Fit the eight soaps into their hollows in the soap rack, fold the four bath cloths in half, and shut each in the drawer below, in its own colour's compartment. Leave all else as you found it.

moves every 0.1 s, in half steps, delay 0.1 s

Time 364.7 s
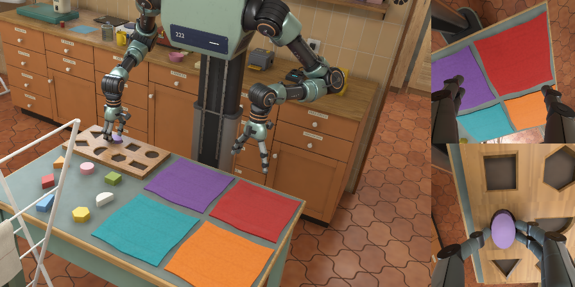C531 R417738648502600500456500410042t500470645i512529647m488529647e438656720 L548705569494599489562495422126t500575645i512426647m488426647e615649621

Rt500494500
hold
Rm500502500
hold
hold
R500486500
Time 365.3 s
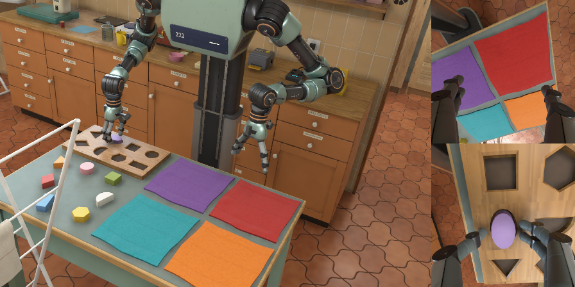C531 R417738648502600500456500410055t500464645i512536647m488536647e438656720 L548705569494599489562495422126t500575645i512426647m488426647e615649621

R497472497
R491462484498506499500
R480460467498512499500
R466466445500520500500
R456474427502526501500
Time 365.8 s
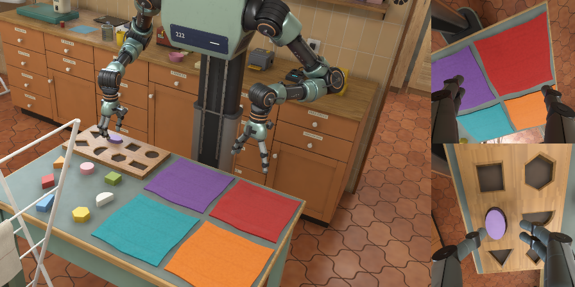C531 R414730643502600499451500413055t500463645i512536647m488536647e432654719 L548705569494599489562495422126t500575645i512426647m488426647e615649621

R454486420500526500500
R452494421500522500500
R450498420500522500500
R449500422500522500500
R452500426499520502500
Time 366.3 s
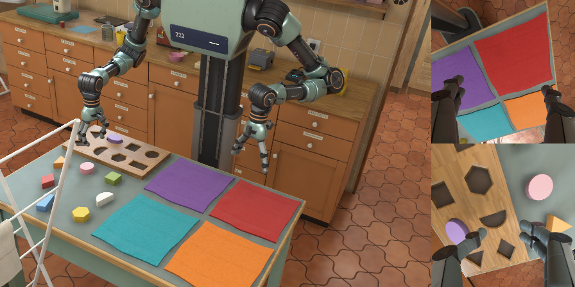C531 R400728621502600499432500427055t500463645i512536647m488536647e427666698 L548705569494599489562495422126t500575645i512426647m488426647e615649621

R455498424499520502500
R456498422500520500500
R456498422500520500500
R454500420499520502500
R454500420499522502500
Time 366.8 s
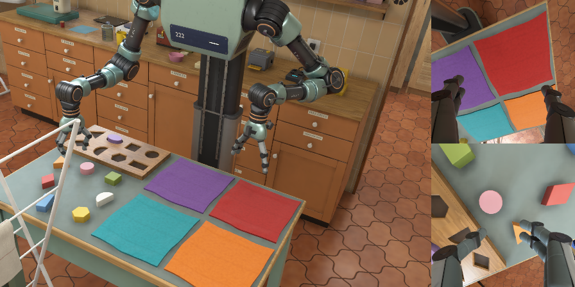C531 R388728599502600499419501441055t500463645i512536647m488536647e424671673 L548705569494599489562495422126t500575645i512426647m488426647e615649621

R453498419499522502500
R453498419499522502500
R454506422499522502500
R458518428499520502500
R471534449497514501500
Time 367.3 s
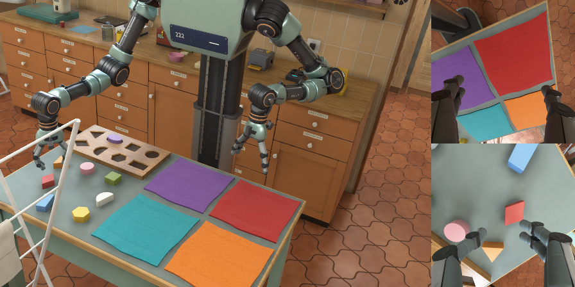C531 R375729577501600499409501459055t500463645i512536647m488536647e418666646 L548705569494599489562495422126t500575645i512426647m488426647e615649621

R486548474
R496546492
R498534499
R499520502
R501506503500500500500
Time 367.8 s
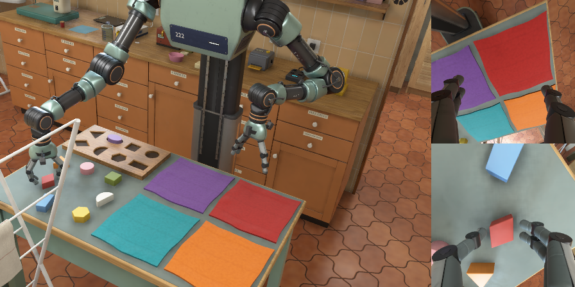C531 R372740571501600498407500464055t500463645i512536647m488536647e415659633 L548705569494599489562495422126t500575645i512426647m488426647e616649621

hold
hold
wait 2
R501498504
hold
hold
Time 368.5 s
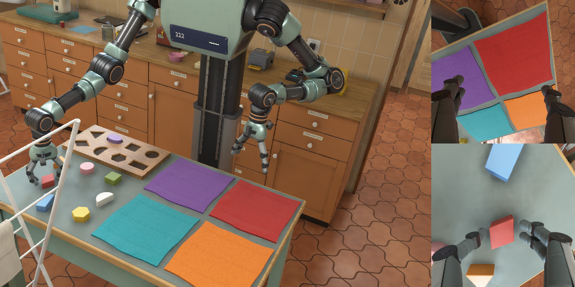C531 R372741571501600498407500464055t500463645i512536647m488536647e415659633 L548705569494599489562495422126t500575645i512426647m488426647e615649621

hold
R502500505
R504502506
R502502505
hold
hold
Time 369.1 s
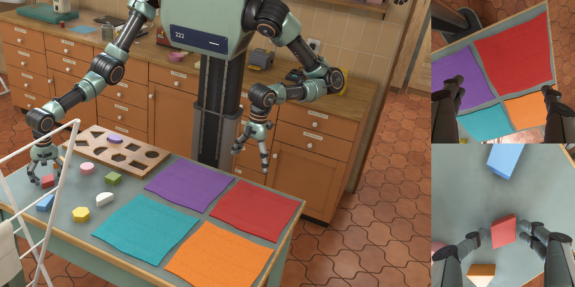C531 R372741572501600499407500464055t500463645i512536647m488536647e416659634 L548705569494599489562495422126t500575645i512426647m488426647e615649621

hold
Rt500505500i500495500m500495500
hold
Ri500495500m500495500
Rt500505500i500495500m500495500
Rt500505500i500495500m500495500
Ri500495500m500495500
Rt500505500i500495500m500495500
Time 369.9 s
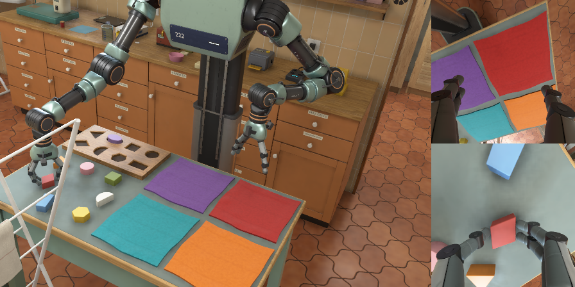C531 R372741572501600499407500464041t500470645i512529647m488529647e416659634 L548705569494599489562495422126t500575645i512426647m488426647e615649621

Rt500501500i500499500m500499500
Rt500505499i500496499m500496499
Rt500510497i500492498m500492498
Rt500513496i500490497m500490497
hold
Rt500513496i500489497m500489497
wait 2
R501482503
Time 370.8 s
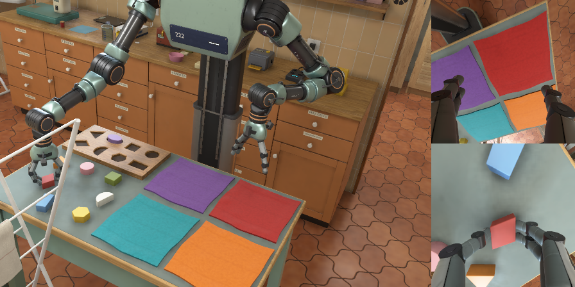C531 R372741572501600499407500464036t500473645i512526646m488526646e416659634 L548705569494599489562495422126t500575645i512426647m488426647e615649621

R500464506
R503452520502492501500
R507448534502482501500
R509462546500472500500
R511478553501466498500
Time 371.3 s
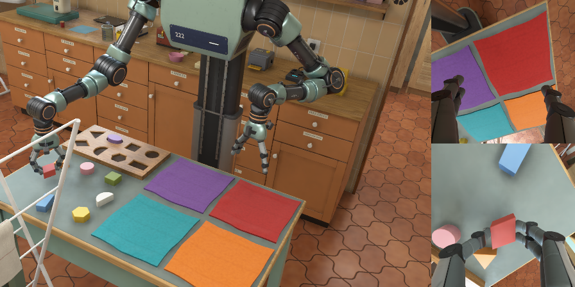C531 R373731577500600499411500455036t500473645i512526646m488526646e417663641 L548705569494599489562495422126t500575645i512426647m488426647e616649621

R511490557501464498500
R513494560500462500500
R514498562500462500500
R513498564500464500500
R512498566500464500500
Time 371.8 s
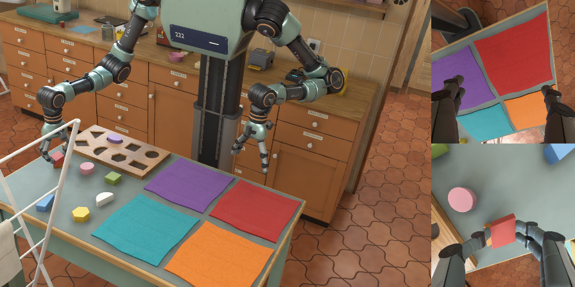C531 R376729593500600499432500427036t500473645i512526646m488526646e417668659 L548705569494599489562495422126t500575645i512426647m488426647e615649621

R512498566500462500500
R513500564501462498500
R512500562501462498500
R512500562500462500500
R514500562500464500500
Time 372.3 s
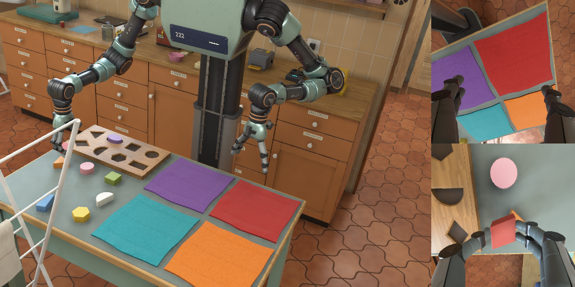C531 R379729610501600499462500408036t500473645i512526646m488526646e416667678 L548705569494599489562495422126t500575645i512426647m488426647e615649621

R516500563500464500500
R516500563500462500500
R515498565501462498500
R515498565501464498500
R512506562500466500500
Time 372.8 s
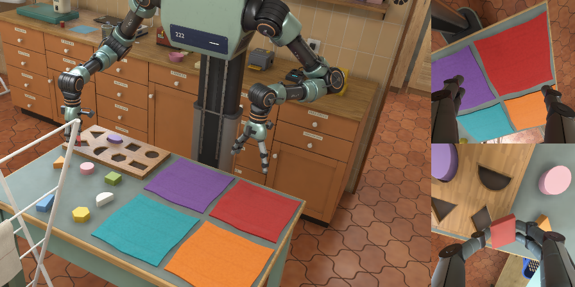C531 R383729625501600500493500400036t500473645i512526646m488526646e412660698 L548705569494599489562495422126t500575645i512426647m488426647e615649621

R512514555500470500500
R509520541500480500500
R506522525
R502514513500498500500
R501504503
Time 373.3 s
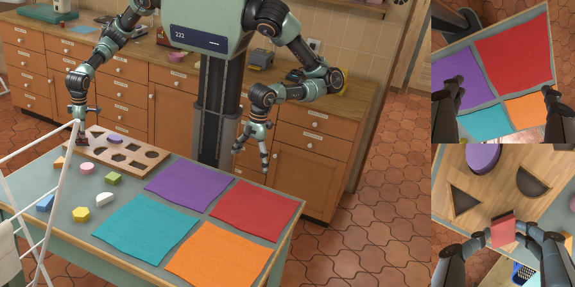C531 R385734638501600500515500401036t500473645i512526646m488526646e411652709 L548705569494599489562495422126t500575645i512426647m488426647e615649621

hold
hold
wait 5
R501502498499498502500
R501504498497498501500
R500506500497498501500
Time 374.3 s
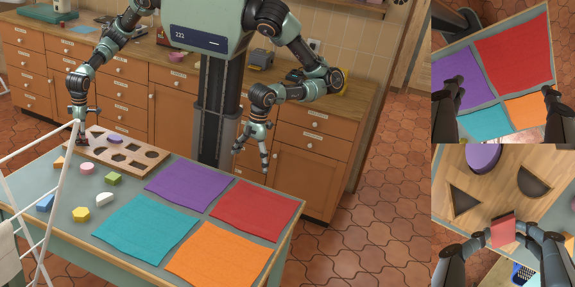C531 R385735638500600500516500401036t500473645i512526646m488526646e411653709 L548705569494599489562495422126t500575645i512426647m488426647e615649621

R500508500
R500510500
R500508500
R501508503
R501506503
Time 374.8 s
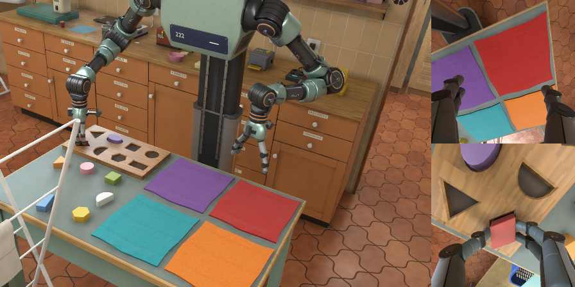C531 R385737637500600499517499401036t500473645i512526646m488526646e413654708 L548705569494599489562495422126t500575645i512426647m488426647e615649621

hold
R500500500
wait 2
Rt500510497i500492498m500492498
Rt500503499i500497499m500497499
Rt500499500i500501500m500501500
Rt500498500i500502500m500502500
Rt500497500i500503500m500503500
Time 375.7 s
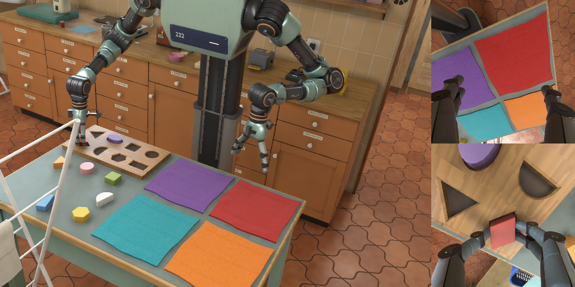C531 R385739638500600499517499401039t500471645i512527646m488527646e414655708 L548705569494599489562495422126t500575645i512426647m488426647e615649621

Rt500496500i500504500m500504500
Rt500493500i500507500m500508500
hold
Ri500505500
hold
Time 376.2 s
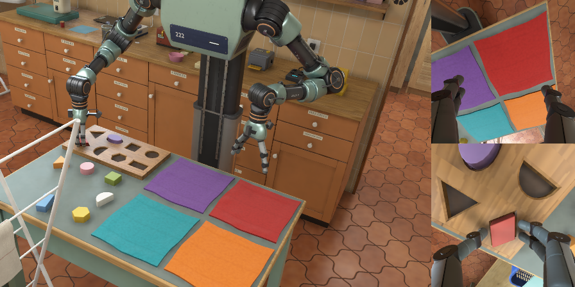C531 R385738638500600499517499401053t500464645i512534646m488535646e414655708 L548705569494599489562495422126t500575645i512426647m488426647e615649621

hold
hold
R500486500t500498500i500501500m500501500
R501472498
R498464489500506500500i500501500
R490460473500512500500
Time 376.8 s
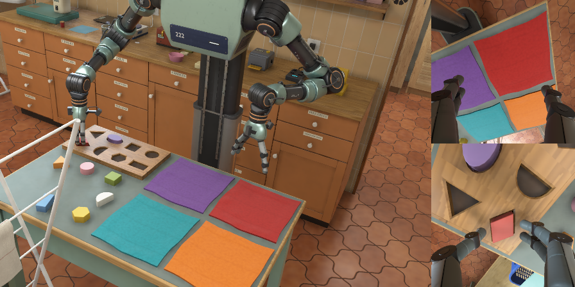C531 R385735637500600499517499401057t500462645i512536646m488536646e412653709 L548705569494599489562495422126t500575645i512426647m488426647e615649621

R482462449501522498500
R479470435501530498500
R484486445500534500500
R490496462500534500500
R494500475500534500500
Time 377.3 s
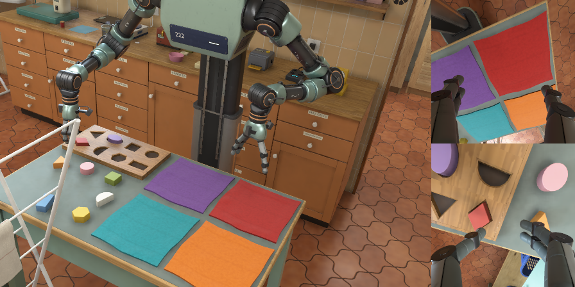C531 R380728624500600499491499400057t500462645i512536646m488536646e410658699 L548705569494599489562495422126t500575645i512426647m488426647e615649621

R493498478500534500500
R492500476500534500500
R492500474500534500500
R494502475501534498500
R493502472500534500500
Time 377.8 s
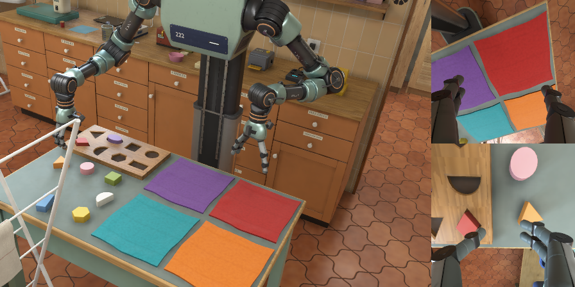C531 R378728618501600499463499407057t500462645i512536646m488536646e412663690 L548705569494599489562495422126t500575645i512426647m488426647e615649621

R491504467500532500500
R490506462500532500500
R486510455500526500500
R486514450500520500500
R490518462500512500500
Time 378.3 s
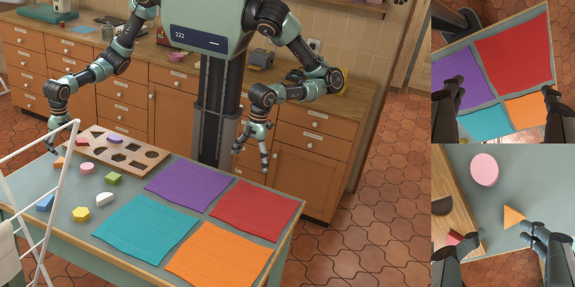C531 R375731606502600499436500423057t500462645i512536646m488536646e414667676 L548705569494599489562495422126t500575645i512426647m488426647e615649621

R495518477
R496510492
hold
hold
hold
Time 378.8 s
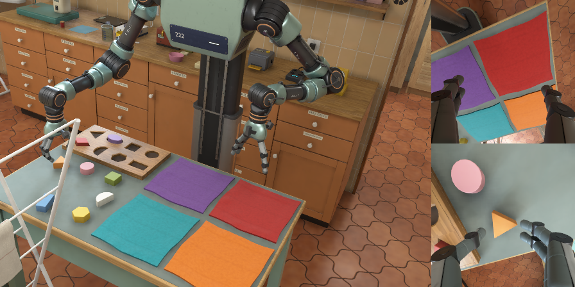C531 R374734601501600500433501426057t500462645i512536646m488536646e415668668 L548705569494599489562495422126t500575645i512426647m488426647e615649621

hold
hold
R501506503
R503514503
R503522503
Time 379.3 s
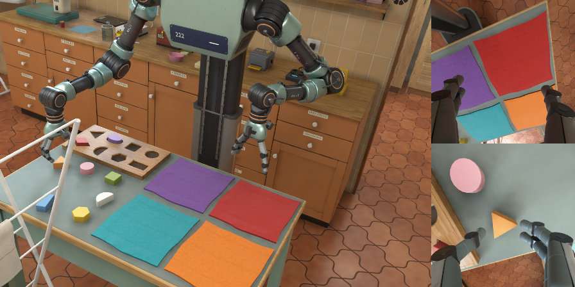C531 R374735602501600499433501426057t500462645i512536646m488536646e415668668 L548705569494599489562495422126t500575645i512426647m488426647e615649621

R499528502
R499526502
R501518503
R500508500
hold
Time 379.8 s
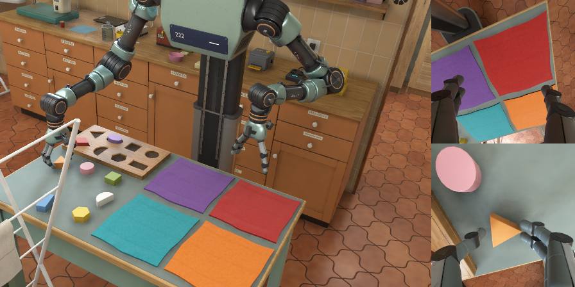C531 R374742602501600500433501426057t500462645i512536646m488536646e417668667 L548705569494599489562495422126t500575645i512426647m488426647e615649621

R501498503
hold
Rt500504500i500496500m500496500
Rt500505500i500495500m500495500
hold
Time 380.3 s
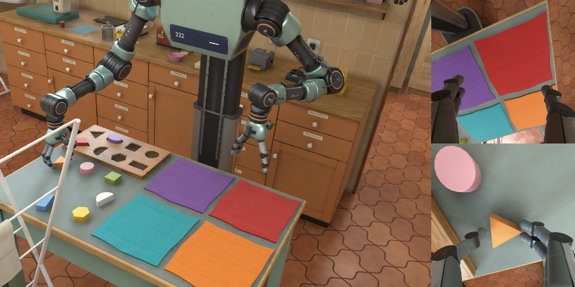C531 R374742602501600499433500426054t500463645i512535646m488535646e417668667 L548705569494599489562495422126t500575645i512426647m488426647e615649621

Rt500505500i500495500m500495500
Rt500504500i500495500m500495500
Rt500504500i500495500m500495500
Rt500504500i500495500m500495500
Rt500504500i500495500m500495500
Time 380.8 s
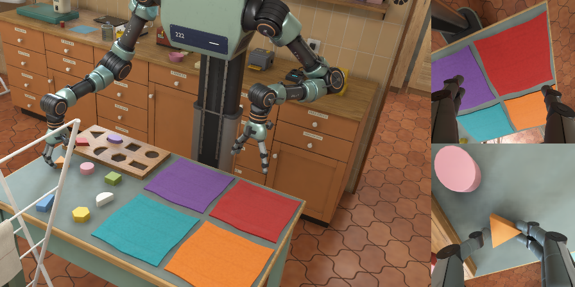C531 R374742602501600499433500426041t500470645i512528646m488528646e417668667 L548705569494599489562495422126t500575645i512426647m488426647e615649621

Rt500504500i500495500m500495500
Rt500501500i500500501m500495500
Rt500499500i500501500m500495500
Rm500495500
Rm500494500
Rm500494500
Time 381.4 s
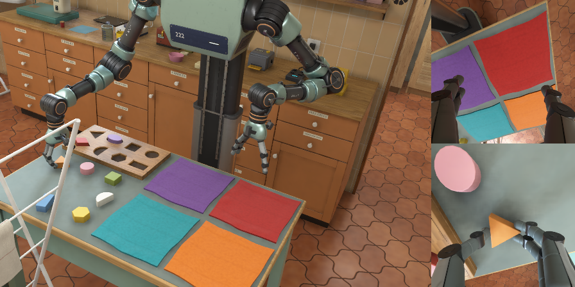C531 R374742602501600499433500426036t500471645i512526647m488522647e417668667 L548705569494599489562495422126t500575645i512426647m488426647e615649621

Rm500494499
R501496503t500503499i500497499m500497498
R502484501t500509498i500493498m500494497
R501468503t500514497i500490498m500492497
R505454515500494500500t500512497i500492498
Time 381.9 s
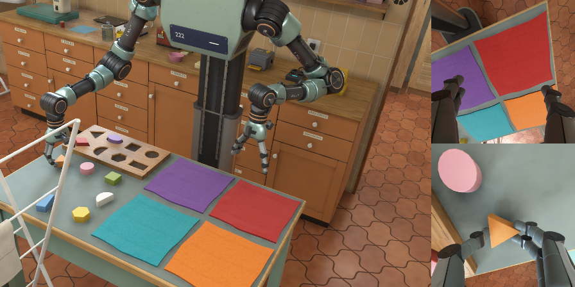C531 R374739602501600499433500426033t500472645i512525646m488519646e417668667 L548705569494599489562495422126t500575645i512426647m488426647e615649621

R512446532500488500500t500509498i500494499m500494498
R520454556500480500500i500493499m500493498
R529470574500472500500t500510497i500492498m500492497
R530484581500466500500t500512497i500491498m500490498
R531494579500464500500m500490497
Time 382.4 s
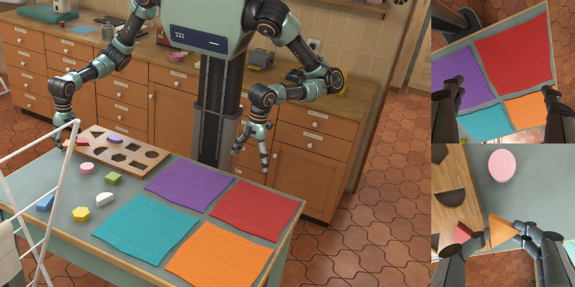C531 R379729615501600499448500415032t500473645i512524646m488519646e414665683 L548705569494599489562495422126t500575645i512426647m488426647e615649621

R529500578501464498500
R529502580501466498500t500508498i500494499m500493498
R530500581500466500500
R534498582500464500500
R533498580501466498500i500494498
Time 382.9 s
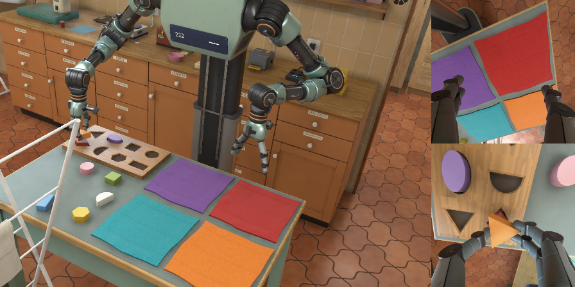C531 R387729637500600500479500402032t500473645i512524647m488519647e409652708 L548705569494599489562495422126t500575645i512426647m488426647e615649621

R530502577501466498500
R526510569500470500500
R521516559500478500500
R515520541501488498500
R511522529501494498500
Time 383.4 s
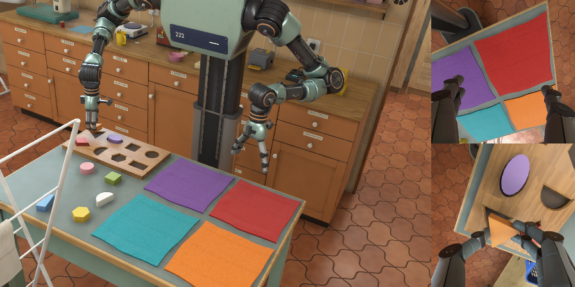C531 R394731655501600500505500400032t500472645i512524646m488519647e402633721 L548705569494599489562495422126t500575645i512426647m488426647e615649621

R505514515500498500500
R502504505
hold
hold
R501502498
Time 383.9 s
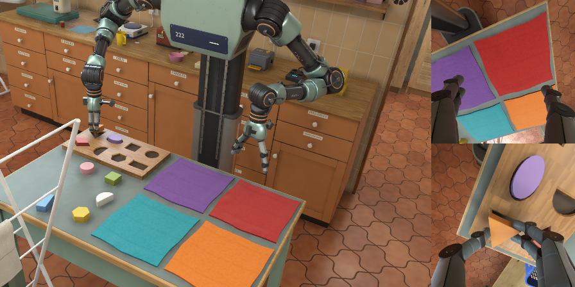C531 R395734658501600500507500400032t500472645i512524646m488519647e405633723 L548705569494599489562495422126t500575645i512426647m488426647e615649621

R501506498
R501510498
R503510499
R503510499498500499500
R502512501
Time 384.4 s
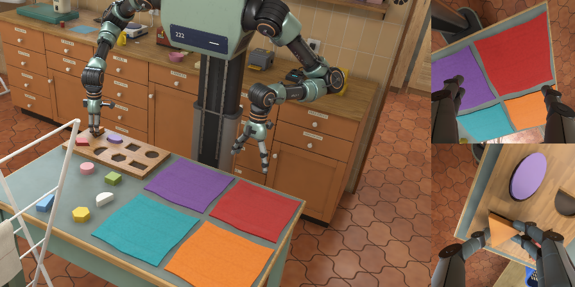C531 R395737657501600500507500400032t500472645i512524646m488519647e408636723 L548705569494599489562495422126t500575645i512426647m488426647e615649621

R500510500
R500506500
hold
R501500498
hold
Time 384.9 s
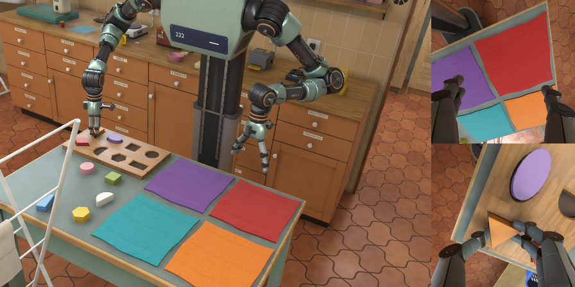C531 R395739657502600500507499400032t500472645i512524646m488519647e410639723 L548705569494599489562495422126t500575645i512426647m488426647e615649621

hold
Rt500506498i500496499m500495498
Rt500502500i500499500m500498500
Rt500499500i500501500m500501500
Rt500498500i500502500m500502500
Rt500497500i500504500m500504500
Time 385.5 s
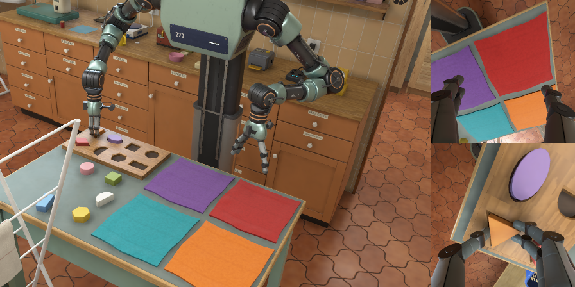C531 R395739657502600499507499400035t500471646i512525646m488520647e411639723 L548705569494599489562495422126t500575645i512426647m488426647e615649621

Rt500496500i500505500m500505500
Rt500491500i500510500m500516500
Rt500494500i500507500m500513500
Rt500497500m500509500
hold
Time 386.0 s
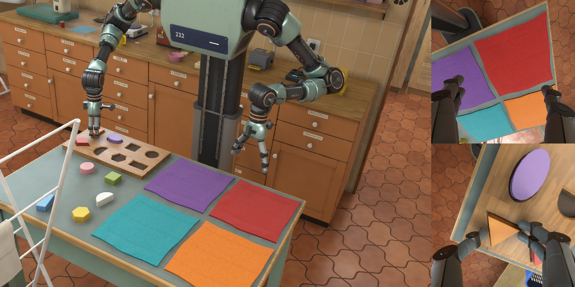C531 R395739657502600499507499400052t500463646i512534647m488532647e410639723 L548705569494599489562495422126t500575645i512426647m488426647e615649621

hold
hold
R500484500t500502500i500499500m500498499
R501468496t500506499i500496500m500495499
R506462477500492500500t500502500i500499500m500498500
R511464453500484500500t500506499i500495499m500495499
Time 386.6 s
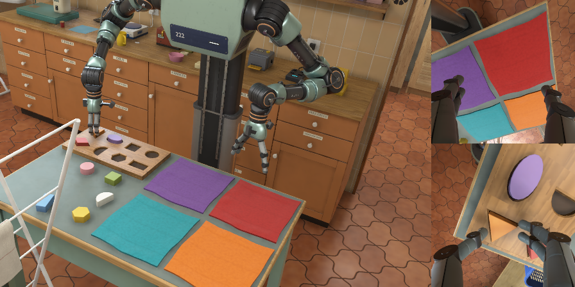C531 R395735657501600499507499400051t500465645i512534647m488533646e407635723 L548705569494599489562495422126t500575645i512426647m488426647e615649621

R515470429500478500500t500500501i500499500m500500501
R517480412502474501500
R519490407502474501500m500501500
R519498407500474500500
R519502411500474500500
